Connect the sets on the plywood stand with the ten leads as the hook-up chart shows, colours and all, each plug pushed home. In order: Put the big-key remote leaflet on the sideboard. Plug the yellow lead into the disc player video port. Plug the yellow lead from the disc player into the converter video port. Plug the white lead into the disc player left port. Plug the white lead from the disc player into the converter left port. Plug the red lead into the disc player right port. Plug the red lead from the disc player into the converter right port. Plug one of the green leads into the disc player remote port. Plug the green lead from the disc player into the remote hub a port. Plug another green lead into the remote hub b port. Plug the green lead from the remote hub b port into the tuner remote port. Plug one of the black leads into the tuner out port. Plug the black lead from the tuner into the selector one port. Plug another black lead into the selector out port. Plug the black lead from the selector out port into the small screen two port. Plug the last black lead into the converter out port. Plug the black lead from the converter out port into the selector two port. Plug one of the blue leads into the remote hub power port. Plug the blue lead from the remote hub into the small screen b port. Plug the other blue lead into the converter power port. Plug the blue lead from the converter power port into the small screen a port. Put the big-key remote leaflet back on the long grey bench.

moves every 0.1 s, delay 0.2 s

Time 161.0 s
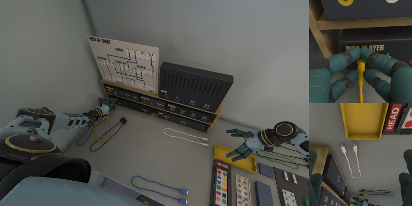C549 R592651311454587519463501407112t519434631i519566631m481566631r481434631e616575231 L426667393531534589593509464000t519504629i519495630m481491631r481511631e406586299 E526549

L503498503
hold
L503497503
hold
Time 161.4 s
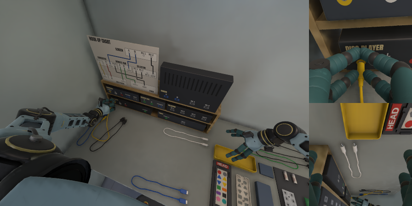C549 R592651311454587519463501407112t519434631i519566631m481566631r481434631e616576231 L427667393531534589593510464000t519504629i519495630m481491631r481511631e406586300 E526549

L502496503
L501497503
hold
L501499503
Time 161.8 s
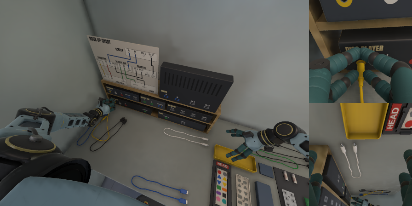C549 R592651311454587519463501407112t519434631i519566631m481566631r481434631e616576231 L427667394531534589593510464000t519504629i519495630m481491631r481511631e406586300 E526549

L502500504
L502500503
hold
L503499502
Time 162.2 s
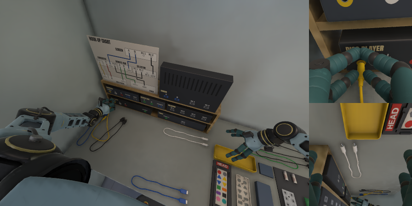C549 R592651311454587519463501407112t519434631i519566631m481566631r481434631e616576231 L426667394531534589593510464000t519504629i519495630m481491631r481511631e406586300 E526549

hold
L504498503
L503497503
hold
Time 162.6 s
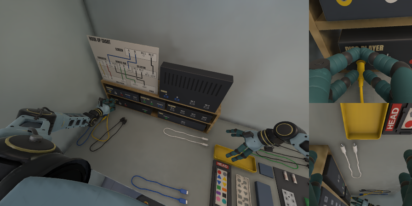C549 R592651311454587519463501407112t519434631i519566631m481566631r481434631e616576231 L427667394531534589593510464000t519504629i519495630m481491631r481511631e406586300 E526549

L502496503
L502497503
L502498503
L502499503
